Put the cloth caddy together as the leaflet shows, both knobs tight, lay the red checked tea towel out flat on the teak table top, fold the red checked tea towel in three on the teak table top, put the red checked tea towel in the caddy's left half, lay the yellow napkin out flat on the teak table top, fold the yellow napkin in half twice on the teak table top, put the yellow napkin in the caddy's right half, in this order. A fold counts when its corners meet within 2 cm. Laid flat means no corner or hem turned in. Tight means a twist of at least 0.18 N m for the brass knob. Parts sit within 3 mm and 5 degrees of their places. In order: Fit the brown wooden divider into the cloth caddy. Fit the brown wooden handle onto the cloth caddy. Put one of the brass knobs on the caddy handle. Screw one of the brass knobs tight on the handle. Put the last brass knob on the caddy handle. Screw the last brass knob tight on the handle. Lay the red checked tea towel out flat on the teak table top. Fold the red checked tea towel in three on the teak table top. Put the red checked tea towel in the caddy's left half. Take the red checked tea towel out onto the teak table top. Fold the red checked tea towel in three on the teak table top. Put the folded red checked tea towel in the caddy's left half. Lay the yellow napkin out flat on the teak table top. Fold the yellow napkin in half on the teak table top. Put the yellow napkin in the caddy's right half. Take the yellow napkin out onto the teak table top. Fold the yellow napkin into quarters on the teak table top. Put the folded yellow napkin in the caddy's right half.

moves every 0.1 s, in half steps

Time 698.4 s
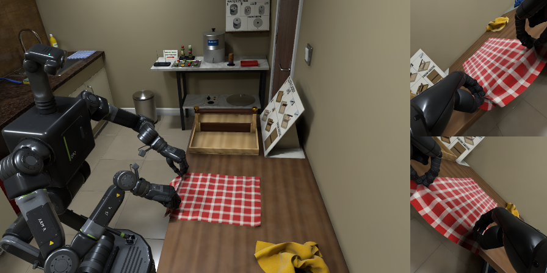C533 R458698443521598503597479512000t517543622i523557624m506555623r490543556l478542551e381689381 L463697494518598495407518531000t515458623i524447625m506447624r490457556l478458551e407680576

R512500499 L512498499
R512500499501500503500 L513498498501500503500
R510500498501500503500 L511500497
R510498498 L511500497
R511500497499500502500 L510498498499500502500
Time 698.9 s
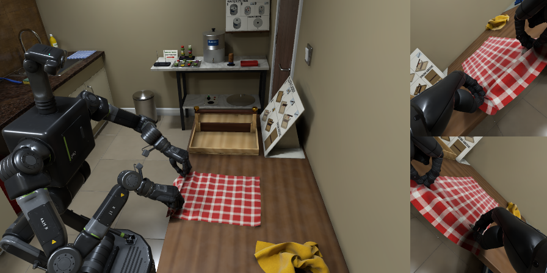C533 R460698443519598503597481512000t517543622i523557624m506555623r490543556l478542551e383688382 L466698493516599495406516531000t515458623i524447625m506447624r490457556l478458551e409680575

R512500499499500502500 L512498499501500503500m500506497
R510498498499500502500 L509500500
R506498501 L504500500
hold
R497498501
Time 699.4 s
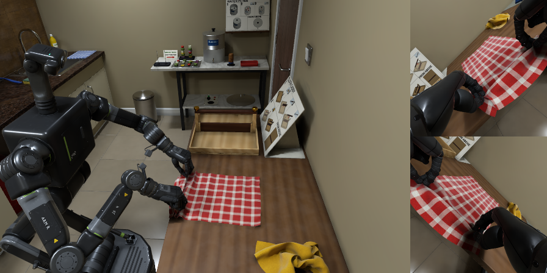C533 R463698443517598503598483512000t517543622i523557624m506555623r490543556l478542551e385688383 L468698493514599496406515531000t515458623i524447625m506447624r490457556l478458551e410680574

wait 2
L498498499
Rt500507497i499496499m500497499 Lt501489496i498506498m499505498r500500501l500500501
R498496499t500506498i500497499m500498499 L500498500t500496499i499501499m500501499r500501502l501502503
R498496499501502503500t499502499i500498500m500499500r500500502l500499501 Lt500506501i500494500m500494501r500502505l501502507
R498496499t499495501i500502500m500503501r500498506l500499503e505494496 L502496501500498500500i500495500m501495501r500502508l500501504
R498496499t498487502i500507501m500508502l501497506 L502494501t499512501i500490500m500489500l500501502
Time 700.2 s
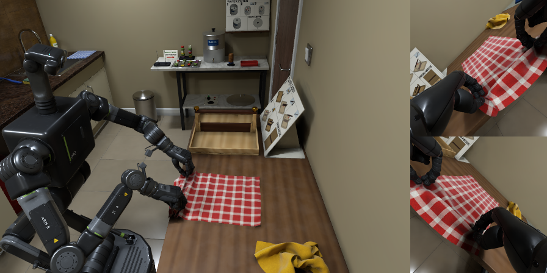C533 R463698443516599503598484511000t516542622i523557625m506556624r490542558l478541552e385687382 L468698493514599496406515530004t515462624i524443625m506443625r490459561l479460556e410680574

R499496497t498490502i500504501m500505502r500498508l501498507 Lt500505500i500497500m500496500l500500502
R500494500t499488501i501508501m500508501 L500494500t500507500i500493500m500493500r500500502
R502494501t500496500i500502500m500502500r500500503 L500494500t500503500i500497500m500498500r500500502
R502494501t500493500i500507500m500507500 L501494498t500508500i500492500m500493500l500500501
R503492499501500498500t500499500i500501500m500502500l500500501 L501492498t500503500i500497500m500498500
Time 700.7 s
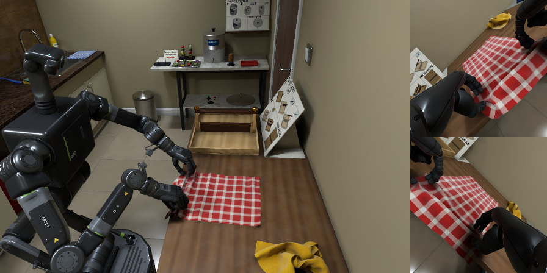C533 R463697442516599503598484511022t515528624i523565625m506565625r490540566l479539559e386686382 L469697493514599496406515530022t515471624i524435625m506435625r490460566l478460558e410679573

R496484500501500494500t500494500i500507500m500507500 L496486500498500495500t500507500i500493500m500493500
R488478501502500488500t500498500i500502500m500502500 L488478501497500489500t500503500i500498500m500497500l501501501
R484474501501500485500t500494500i500506500m500505500 L485474503496500487500t500505500i500495500m500495500
R484472501501500485500t500498500i500502500m500502500 L485472503494500486500i500498500e492496516
R484472501501500485500t500496500i500504500m500504500 L485472503494500486500t500503500i500497500m500497500
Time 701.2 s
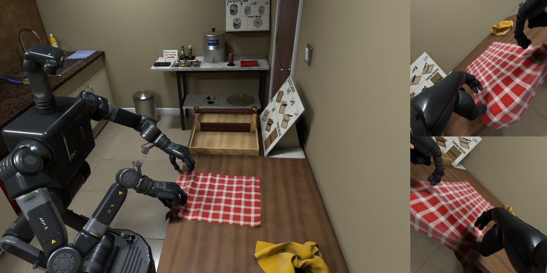C533 R461692442525597504596474511035t515522624i524572625m506572626r490540566l479539560e383687380 L467692493522597493407524529035t515478624i524428625m506428625r490460566l479461560e409679576

R486474502501500485500i500502500m500502500 L486472502496500487500t500502500i500498500m500498500
R486474502501500485500t500497500i500502500m500502500 L486472502496500487500
R487474500502500488500 L487474502496500487500m500499500
R491482500500500491500 L492482503
R496492500500500496500
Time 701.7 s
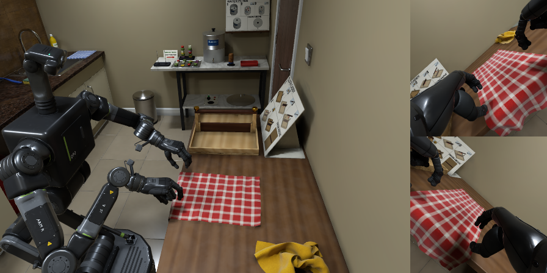C533 R459686443536593505593464510040t514519624i524574626m506574626r490540566l479539560e380687379 L465686494533594490411534528039t515480624i524426625m506426625r490460566l479461560e407679578

hold
hold
R498498499
hold
hold
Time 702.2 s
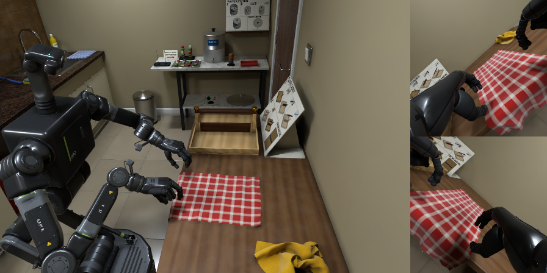C533 R459686443537593505592463510040t514519624i524574626m506574626r490540566l479539560e380688379 L465686494533594490410534528039t515480624i524426625m506426625r490460566l479461560e407679578

hold
hold
R500500500 L500500500501500498500
hold
hold
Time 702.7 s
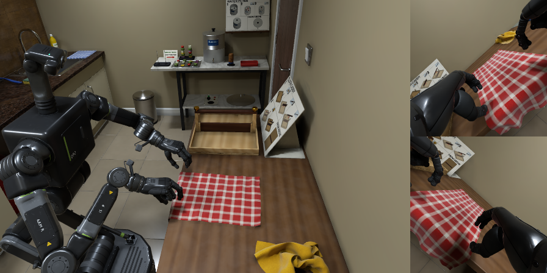C533 R459687442537593505592463510040t514519624i524574626m506574626r490540566l479539560e380688379 L465686494533594490411535529039t515480624i524426625m506426625r490460566l479461560e407679578

R500498500
hold
hold
hold
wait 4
R510498498t501501500i500499500m500499500 L511498497498500499500t500499500m500501500
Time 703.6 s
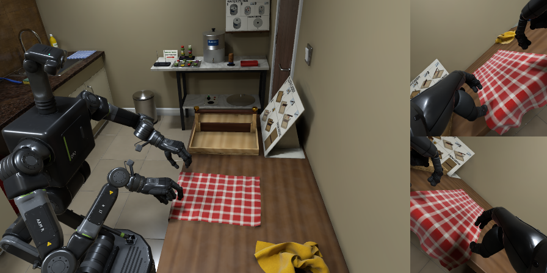C533 R459687442537593505592463510040t514519624i524574626m506574626r490540566l479539560e380688379 L465686493533594490411535529039t515480624i524426625m506426625r490460566l479461560e407679578

R525498495501500498500t501502500i500498500m500498500 L523498494t501494500i500502500m500503500r500500498l500500499
R543498491t501504500m500497499l500500499 L543498491499500497500t500499500i500499500m500501500r500500499l500499500
R554498487500500496500t500501500i500498500m500497500l500501500 L557500491500500496500t500495500i500502500m500502500r500500499l500500499
R563498488501500494500t500501500m500498500 L566498489498500495500t500500501m500502500r500500501l500500501
R569500489501500494500t500506499i500496499m500496499r500500499l500500499 L570500487497500494500t500499500i500501500m500501500
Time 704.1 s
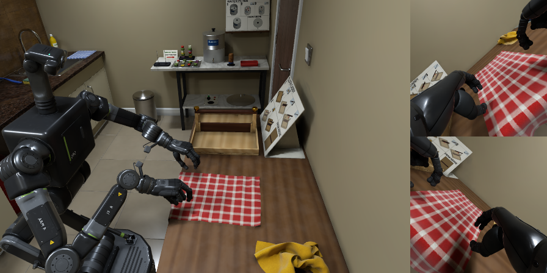C533 R470687440539592506592461510035t515522624i524572625m506571625r490540566l479539560e384686380 L476686491535593489412537528033t515476624i524427625m506428625r490460565l479461559e410679575

R570500487501500494500t500504500i500496500m500497500r500500501l500499500e526486507 L573500486497500494500t500494499i500503500m500504499r500500499l500500499e522490480
R571500485501500494500t500501500i500499500m500499500 L573500486497500494500t500496500i500504500m500504500r500500501l501500500
R569500484501500494500t500505499i500497499m500497499r500500499l500500499 L569500489498500495500m500504500r500500501l501500500
R570500487501500494500t500502500i500496500m500496500r499500500l500501500 L569500489498500495500t500498501i500504501m500504501r500500501l500500501
R569500489500500491500 L570500491497500492500t500498500i500504500m500504500
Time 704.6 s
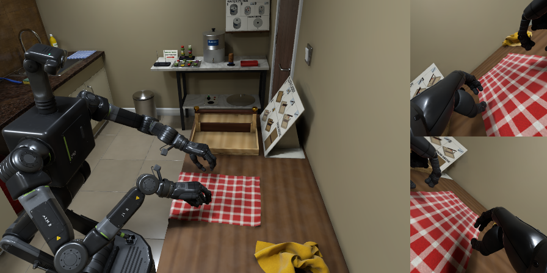C533 R488687437542590506590457510024t515528623i524567625m506566624r490540565l479539559e390683383 L495687488539591487413541528024t515472625i524432625m506433625r490460567l479461560e416677568

R569500489t500501501m500497501r500500501l500500501 L570500491t500496500i500505500m500505500
R567500488501500494500t500502501i500496500m500497500 L567502492497500494500t500498500i500502500m500501500
R567498488501500494500t500503500i500495500m500495500 L567500492497500494500t500494498i500503499m500502499r500500498l500500499
R565502489502500492500t500504500 L565502491497500492500t500499500i500502500m500502500r500500499l501500500
R564504490501500494500t500504500i500497500 L564502490t500499500i500501500m500501500e525484470
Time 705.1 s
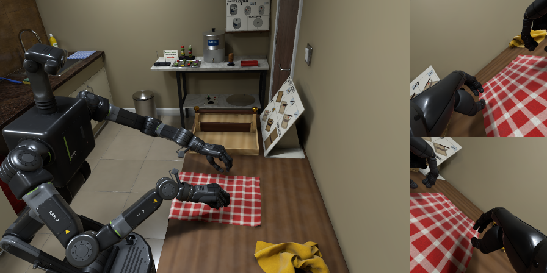C533 R506688434547588507587452510015t515530624i524561625m506560625r490540566l478539560e398680388 L513687486544589485415546527014t515466624i524437625m506438625r490460565l479461559e421675561

R562510489500500496500t500502500i500499500m501500500 L564510490t500494498i499503499m500503499r500500499l500500499
R561514491500500496500t500504499i500497499m500497499r500500499l501500499 L562518494499500497500t500499500i500502500m500502500r500500501l499500500
R555524495t499501500i500499500m500499500r499500500l501500500 L557524494t500499500i500501500m500501500l500499500
R549528496t500502500i500499500r500500499 L550528495t500495499i500503500m500503499r500500499l500500499
R538526497t500506498i499498499m500498499r500500498l500500499 L539522495t500501501i500501501m500501501r500500501l501500500
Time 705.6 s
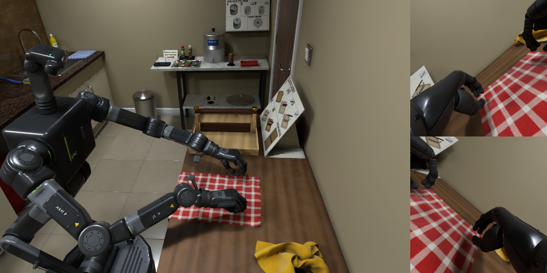C533 R522693432549587507586450510009t515534624i524558625m506558625r490540566l479539559e405677394 L528693484545588485416547527009t515464623i523440625m506441625r490460566l479461559e426671552

R526518498t500500501i500501500m500501500r500500501l500500501 L526516498t500499500i500501500m500501500r500499500
R513508500t500499501r500500501l500500501 L513506500t500495499i500503499m500503499r500499498l500500499
Rl500500501 Lt500502501i500501500m500499500r499500500l500500501
Rt500499500 Lr500501501
Li500498501l500500501
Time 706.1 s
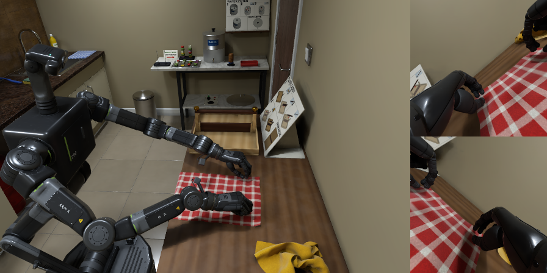C533 R526696432549587507586450510010t515535625i524559625m506559625r490540566l479539560e407676397 L532695484545588485416548527007t515463624i523442625m506441625r490460566l479461560e428670548

hold
L498498499t500501500
R497500501 L498500499
R496504500 L498504499
R496506500 L500508500
R496508498 L500508500
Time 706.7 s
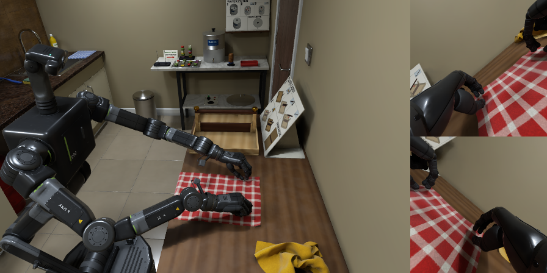C533 R525697432549587507586450510010t515534624i524559625m506559625r490540566l479539560e407676397 L532697484545588485416548527010t515466625i523440626m506441625r490460566l478461560e427671548

R496508498 L500508500
R496508500 L500508500
R496506500 L500506500502500501500
R497504501e501494498 L500504500
R497502501
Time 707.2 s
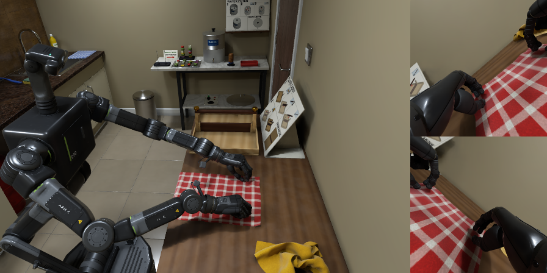C533 R525699432549587507586450510010t515534624i524559625m506559625r490540566l479539560e406677397 L533699483545588485416547527010t515465625i523440626m506441625r490460566l478461560e427671547

hold
R497500501499500502500
hold
hold
R500498500 L499500502
R502500501 L499502502t500501500
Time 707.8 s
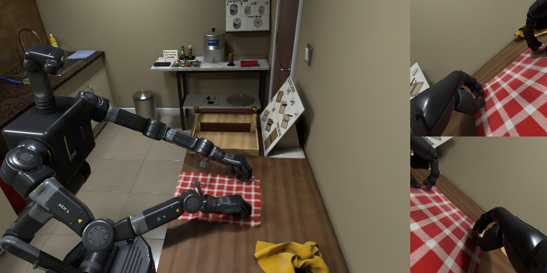C533 R525700432549587507586451510009t515535624i524559625m506559625r490540566l479539560e407676397 L533699483545588485416547527009t515465624i523440626m506441625r490460566l478461560e427671547

R504502500t500499500
L500502500
R500502500 Lt499503500
Rt499497501 Lt499504501
L500502500
R500502500
R503504499 L502502501t499504501
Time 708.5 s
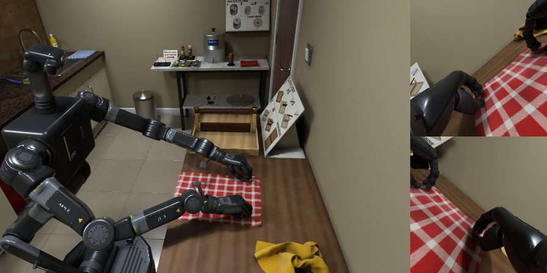C533 R525700432549587507586451510008t515536624i524559625m506559625r490540566l479539560e407676397 L533699483545588485416547527009t515464624i523440626m506441625r490460566l478461560e427671546

R509502500t500496501 L506502501t499505501
R512502499 L511502501
R514500498t500495501 L513502500
R514500498 L511500501
R514500498 L511500501t500504501
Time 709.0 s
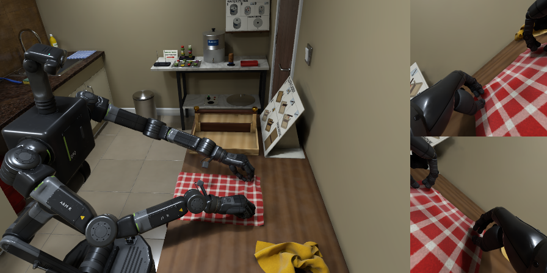C533 R528700432549587507586451510010t515534624i524559625m506559625r490540566l479539560e409674399 L535699483545588485416547527010t515465624i523440626m506441625r490460566l478461560e429669544

R513500500 L512500502
R513498500 L512500502
R513498500 L511498501t499504501
R514498498 L511498501
R513498500 L512498499
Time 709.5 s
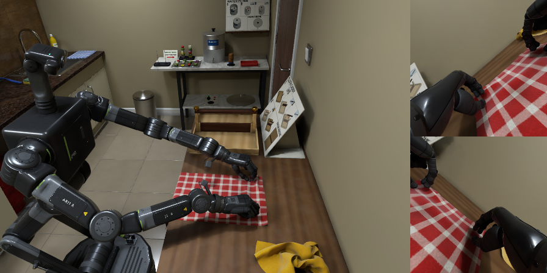C533 R532699432549587507586451510011t515533625i524559625m506559625r490540566l479539560e412671401 L539699484545588485416547527012t515467624i523440626m506441625r490460566l478461560e430667542

R513496500 L512498499
R513496500501500498500 L511498501t499502501
R514496498t500499500 L511498501t500501501
R513496500t500500501 L511498501
R513496500t500501500 L511498501
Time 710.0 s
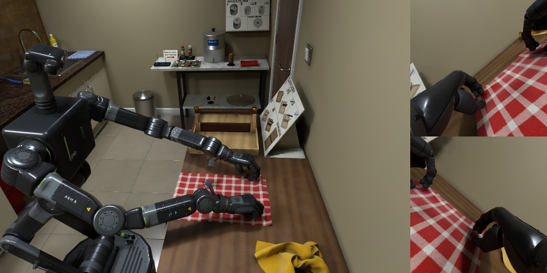C533 R536699432549587507586450510013t515532625i524559625m506559625r490540566l479539560e415668404 L542698484545588485416547527012t515467625i523440626m506441625r490460566l478461560e432664539

R513496500 L511498501t500501500
R514496498 L511496501t499500500
R515496501t500501500 L511496501499498497500
R515500501 L511496501
R513500500 L507496499t500499499
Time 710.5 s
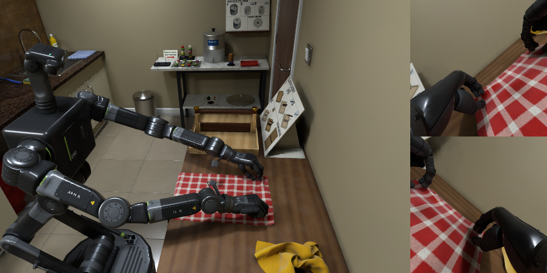C533 R540699432549587507586450510011t515534625i524559625m506559625r490540566l479539560e418663408 L545698484545588485416548526012t514467625i523440626m506441625r490460566l478461560e433662536

R506500501 L504496500500500500500
Rt500500499 L500498500
R497500501
hold
Rt499500500
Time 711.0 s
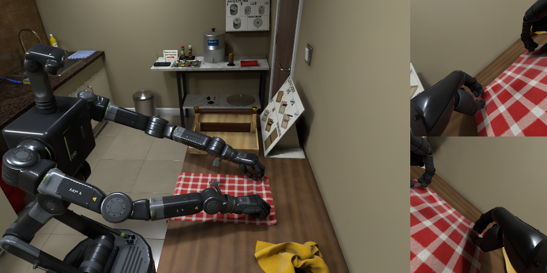C533 R542700432549587507586450510010t515535624i524559625m506559625r490540566l479539560e420662410 L546698484545588485416548526011t514466624i523440626m506441625r490460566l478461560e433660534

hold
hold
hold
hold
hold
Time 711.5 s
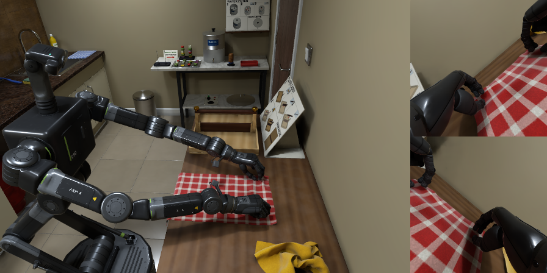C533 R542700432549587507586450510009t515535624i524559625m506559625r490540566l479539560e420662410 L546698484545588485416548526011t514466624i523440626m506441625r490460566l478461560e433660534

Rt500499501 L497500501
R496500500 L496502503500502500500
R496502500 L497504501
L497504501t501500500
R498502499t500498500
